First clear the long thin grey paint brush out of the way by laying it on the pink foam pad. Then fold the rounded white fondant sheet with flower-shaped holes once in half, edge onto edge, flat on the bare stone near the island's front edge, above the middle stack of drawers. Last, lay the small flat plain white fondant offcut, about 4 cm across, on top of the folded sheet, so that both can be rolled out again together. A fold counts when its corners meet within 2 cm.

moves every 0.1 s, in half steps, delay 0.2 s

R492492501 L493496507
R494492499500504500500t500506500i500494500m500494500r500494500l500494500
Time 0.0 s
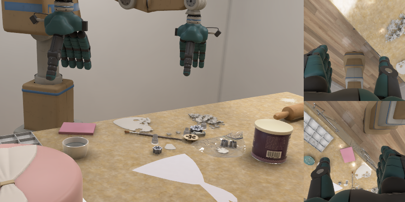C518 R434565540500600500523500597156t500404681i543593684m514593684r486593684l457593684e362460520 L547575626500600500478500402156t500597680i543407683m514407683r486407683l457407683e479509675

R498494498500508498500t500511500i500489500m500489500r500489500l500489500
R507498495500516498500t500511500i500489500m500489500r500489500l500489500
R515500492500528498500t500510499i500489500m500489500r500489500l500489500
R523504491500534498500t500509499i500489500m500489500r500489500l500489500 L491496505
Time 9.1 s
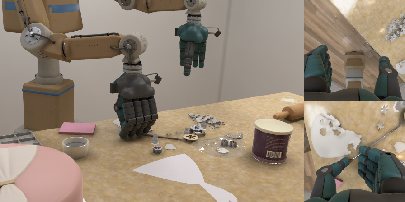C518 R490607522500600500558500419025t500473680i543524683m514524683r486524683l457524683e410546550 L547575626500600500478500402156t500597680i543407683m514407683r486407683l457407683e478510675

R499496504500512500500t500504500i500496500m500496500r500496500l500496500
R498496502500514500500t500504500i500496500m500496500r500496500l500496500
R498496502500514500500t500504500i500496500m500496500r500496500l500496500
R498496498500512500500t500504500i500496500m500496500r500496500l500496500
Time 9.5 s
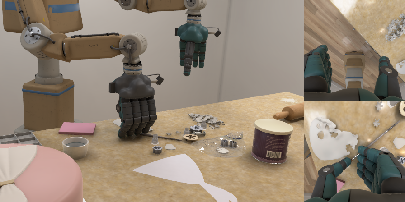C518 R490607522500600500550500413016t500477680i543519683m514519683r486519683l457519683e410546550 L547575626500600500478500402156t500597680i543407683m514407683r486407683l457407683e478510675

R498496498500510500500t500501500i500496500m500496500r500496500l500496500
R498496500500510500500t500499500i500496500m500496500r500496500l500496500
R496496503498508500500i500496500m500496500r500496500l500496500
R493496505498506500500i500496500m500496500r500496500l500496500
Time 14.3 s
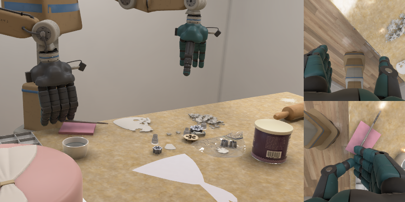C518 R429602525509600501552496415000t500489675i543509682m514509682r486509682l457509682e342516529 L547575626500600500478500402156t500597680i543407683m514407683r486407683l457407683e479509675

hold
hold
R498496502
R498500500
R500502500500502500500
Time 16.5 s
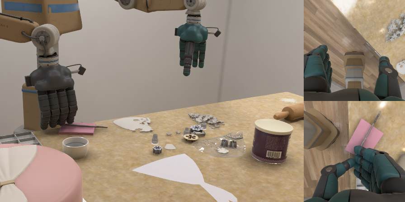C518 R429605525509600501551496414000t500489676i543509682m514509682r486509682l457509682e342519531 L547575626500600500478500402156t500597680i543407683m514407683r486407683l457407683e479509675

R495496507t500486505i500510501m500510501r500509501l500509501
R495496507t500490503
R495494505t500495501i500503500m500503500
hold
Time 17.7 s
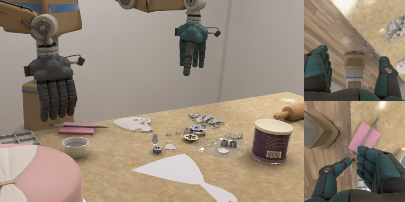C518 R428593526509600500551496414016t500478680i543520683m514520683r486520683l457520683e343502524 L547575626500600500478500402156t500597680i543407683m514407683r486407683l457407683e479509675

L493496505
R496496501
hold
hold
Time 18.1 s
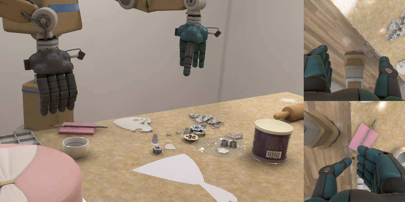C518 R428592526509600500551496414016t500478680i543520683m514520683r486520683l457520683e344498523 L547576626500600500478500402156t500597680i543407683m514407683r486407683l457407683e479509675

hold
R505494505500488502500t500497500i500503500m500503500r500503500l500503500
R517494506498476504500t500491500i500508500m500508500r500508500l500508500
R531496506495460505500t500486500i500513500m500513500r500513500l500513500
R543496508495444507500t500482500i500517500m500517500r500517500l500517500
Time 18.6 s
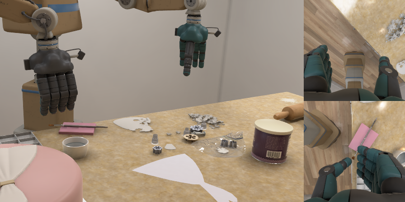C518 R430592526508600501556496417019t500477680i543521683m514521683r486521683l457521683e345503524 L547575626500600500478500402156t500597680i543407683m514407683r486407683l457407683e479509675

R551496511493434507500t500481500i500518500m500518500r500518500l500518500
R555496513493432507500i500512500m500512500r500512500l500512500
R555498515493430507500
R555498513493430507500
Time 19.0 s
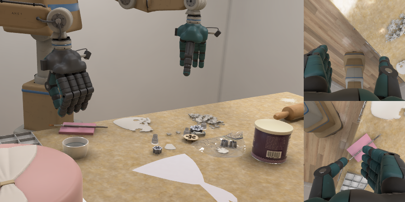C518 R439592528503600499585497448055t500459681i543540684m514540684r486540684l457540684e356525529 L547576626500600500478500402156t500597680i543407683m514407683r486407683l457407683e479509675

R555498513491430505500
R555500513492430503500
R553500511494430503500
R553500511493430505500
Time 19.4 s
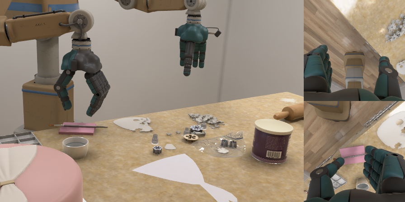C518 R452593530500600495600500499064t500453681i543544683m514544683r486544683l457544683e371541537 L547576626500600500478500402156t500597680i543407683m514407683r486407683l457407683e479509675

R555500511493430505500
R555500513495430505500
R553500513495430505500
R553500513495432505500
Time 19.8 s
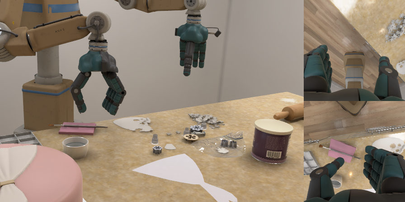C518 R464594532499600492587505550065t500453680i543544683m514544683r486544683l457544683e386549545 L547576626500600500478500402156t500597680i543407683m514407683r486407683l457407683e478510675

R551498511495432505500
R553498511495432505500
R553500511495432505500
R553500513496432503500
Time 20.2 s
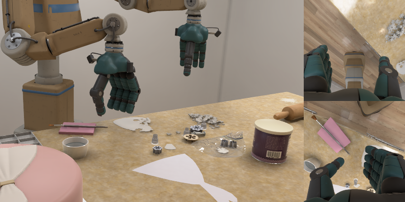C518 R476594534499599489550510586065t500453680i543544683m514544683r486544683l457544683e399552552 L547576626500600500478500402156t500597680i543407683m514407683r486407683l457407683e478510675

R549498512498434504500
R545498510498438504500
R535498509498452502500
R521498507498470500500
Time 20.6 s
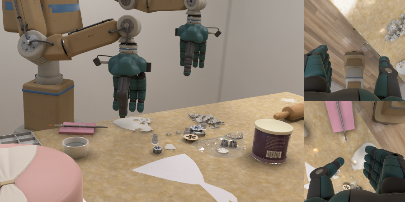C518 R488595536500599487501513599065t500453680i543544683m514544683r486544683l457544683e409552558 L547576626500600500478500402156t500597680i543407683m514407683r486407683l457407683e478510675

R509496505498486500500
hold
R498496504500500498500
hold
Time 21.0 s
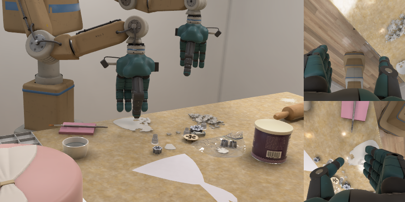C518 R492595537502599486481514597065t500453680i543544683m514544683r486544683l457544683e411552559 L547576626500600500478500402156t500597680i543407683m514407683r486407683l457407683e478510675

hold
R500502502
R500512500
R502524500
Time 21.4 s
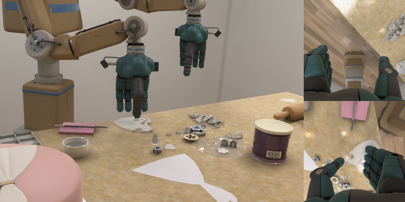C518 R492596537503599487481514597065t500453680i543544683m514544683r486544683l457544683e411552559 L547576626500600500478500402156t500597680i543407683m514407683r486407683l457407683e478510675

R502532500
R502528502
R500518502
R500506502
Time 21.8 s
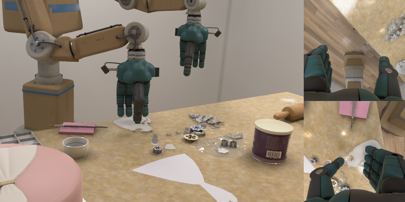C518 R493602536502599487482513597065t500453680i543544683m514544683r486544683l457544683e411554561 L547576626500600500478500402156t500597680i543407683m514407683r486407683l457407683e478510675

hold
hold
hold
R499498504
R499500504498500500500
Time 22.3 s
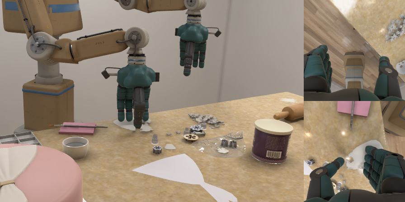C518 R493604536503599487482514597065t500453680i543544683m514544683r486544683l457544683e411554561 L547576626500600500478500402156t500597680i543407683m514407683r486407683l457407683e478510675

R499502504
R498504504
R498504502
R498504502
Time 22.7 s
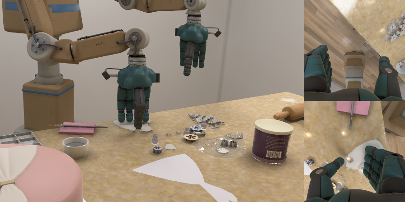C518 R494605536503599486481514597065t500453680i543544683m514544683r486544683l457544683e411554562 L547576626500600500478500402156t500597680i543407683m514407683r486407683l457407683e478510675

R498504502
R498496502l500501500
Ri500501500m500501500r500501500
R498496502
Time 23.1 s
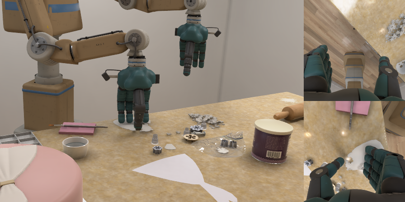C518 R494606536503599486481514597065t500453680i543543683m514543683r486543683l457543683e411554562 L547575626500600500478500402156t500597680i543407683m514407683r486407683l457407683e478509675

hold
hold
hold
hold
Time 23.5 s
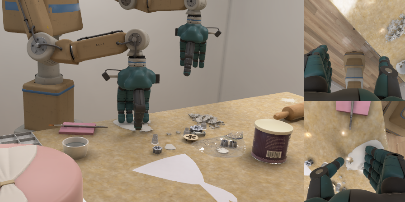C518 R494606536503599486482514597065t500453680i543544683m514544683r486544683l457544683e411554562 L547576626500600500478500402156t500597680i543407683m514407683r486407683l457407683e478510675

R496498501500502500500
R495500505500498500500l500501501
R495502511500490500500
R494502515500484500500
R492500517500484500500
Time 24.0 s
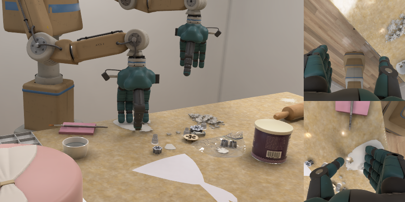C518 R494606537503599486480514597065t500453680i543544683m514544683r486544683l457544683e410555563 L547576626500600500478500402156t500597680i543407683m514407683r486407683l457407683e478510675

R492500517498484500500l500502501
R494502517498484500500
R494502517500484500500
R494502517500482500500
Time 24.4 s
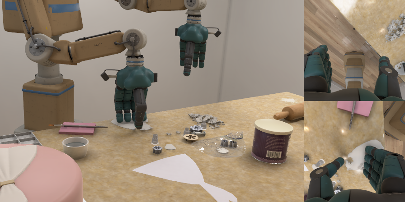C518 R493606539505599486469514594065t500453680i543544683m514544683r486544683l457544683e408556564 L547576626500600500478500402156t500597680i543407683m514407683r486407683l457407683e478510675

R494502517500482500500
R493502519500484500500i500502501m500502501r500502501l500503501
R493502519500484500500
R493502519498484500500
